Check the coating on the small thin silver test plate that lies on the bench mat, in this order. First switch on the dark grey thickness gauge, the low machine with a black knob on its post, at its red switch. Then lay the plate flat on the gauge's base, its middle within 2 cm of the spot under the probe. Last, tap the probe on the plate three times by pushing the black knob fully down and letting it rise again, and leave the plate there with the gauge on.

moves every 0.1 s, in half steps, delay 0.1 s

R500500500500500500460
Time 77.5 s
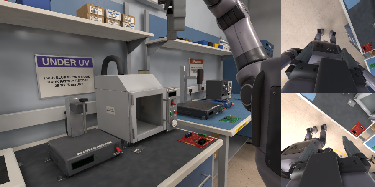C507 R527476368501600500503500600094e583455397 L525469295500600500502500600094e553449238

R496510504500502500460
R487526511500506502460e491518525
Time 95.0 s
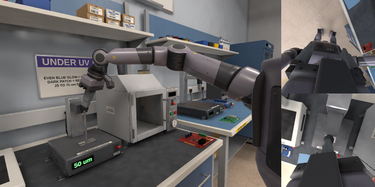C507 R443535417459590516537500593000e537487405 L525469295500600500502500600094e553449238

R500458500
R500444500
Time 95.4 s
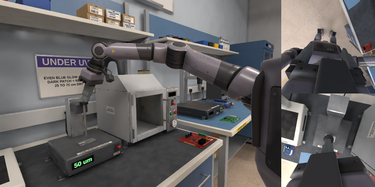C507 R443527417460590516537500593000e537485403 L525469295500600500502500600094e553449238

R498496500
R500522500
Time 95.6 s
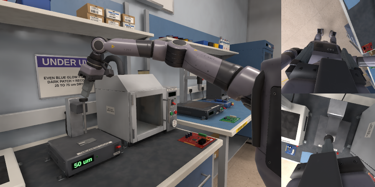C507 R443524417460590516537500593000e536484402 L525469295500600500502500600094e553449238

R500544502
R498550500
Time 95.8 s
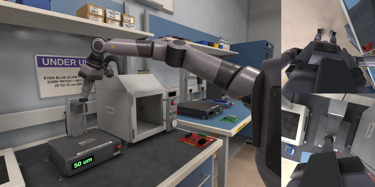C507 R443526417460590516537500593000e536484402 L525469295500600500502500600094e553449238

R498548500
R498538500
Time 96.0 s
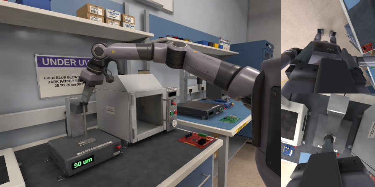C507 R443531417460590516537500593000e537486404 L525469295500600500502500600094e553449238

R498524500
hold
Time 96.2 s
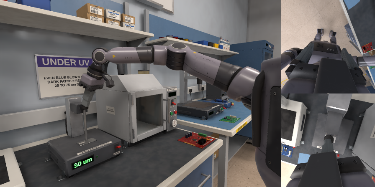C507 R443535417460590516537500593000e537487405 L525469295500600500502500600094e553449238

hold
R500494500
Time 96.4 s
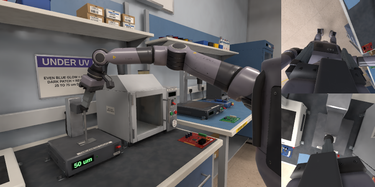C507 R443535417459590516537500593000e537487405 L525469295500600500502500600094e553449238

R500474500
R500442500
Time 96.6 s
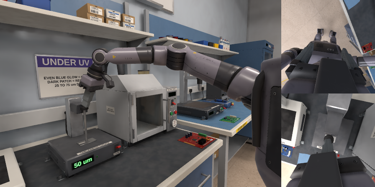C507 R443534417460590516537500593000e537487405 L525469295500600500502500600094e553449238

R502422498500500500540
R515422483498500498540
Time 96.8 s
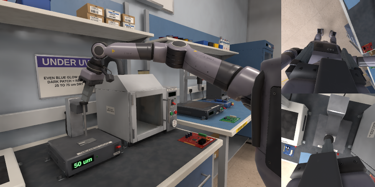C507 R443527417460590516537500593000e537485403 L525469295500600500502500600094e553449238

R532434464496500492540
R551456447495500488540e526472505
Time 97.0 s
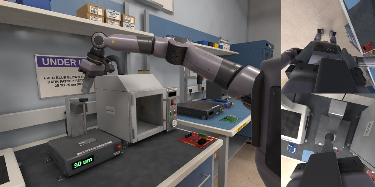C507 R445519415461591515537501593000e537482401 L525469295500600500502500600094e553449238

R562476437495500486540
R566488434495500484540
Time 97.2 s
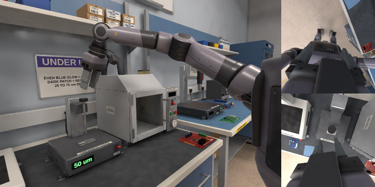C507 R451515408466593513537501593054e539479401 L525469295500600500502500600094e553449238

R564490436495500484539
R551492451495500488500
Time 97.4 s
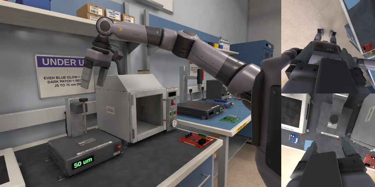C507 R458513401471595512537500593093e543476402 L525469295500600500502500600094e553449238

R536496466494500492500
R517500483498500494500
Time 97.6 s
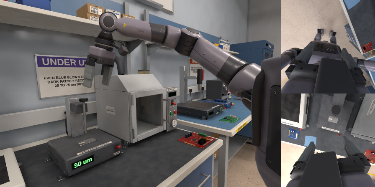C507 R463512396475596510537500593094e546474403 L525469295500600500502500600094e553449238

R504500494
hold
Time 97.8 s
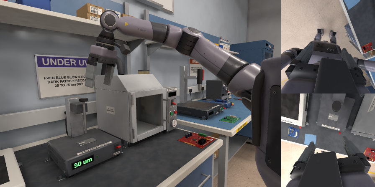C507 R464512395476597510537500593094e547473403 L525469295500600500502500600094e553449238

hold
hold
hold
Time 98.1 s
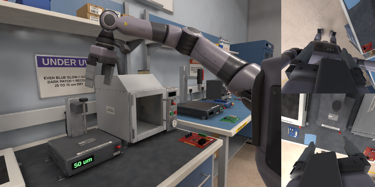C507 R464512395477597510537500593094e547473403 L525469295500600500502500600094e553449238

hold
hold
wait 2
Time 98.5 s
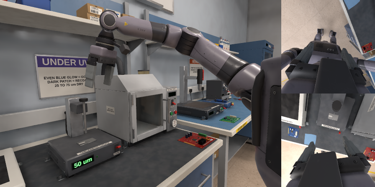C507 R464512395477597510537500593094e547473403 L525469295500600500502500600094e553449238

hold
hold
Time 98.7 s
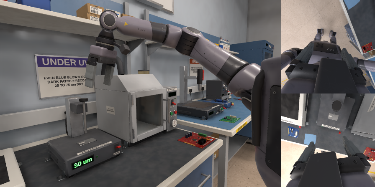C507 R464512395477597510537500593094e547473403 L525469295500600500502500600094e553449238

hold
hold
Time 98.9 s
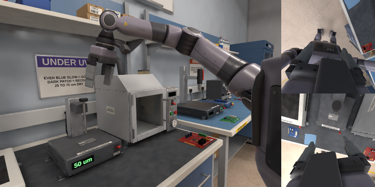C507 R464512395477597510537500593094e547473403 L525469295500600500502500600094e553449238

hold
hold
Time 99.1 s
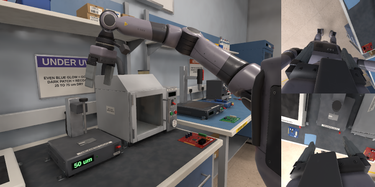C507 R464512395477597510537500593094e547473403 L525469295500600500502500600094e553449238

done
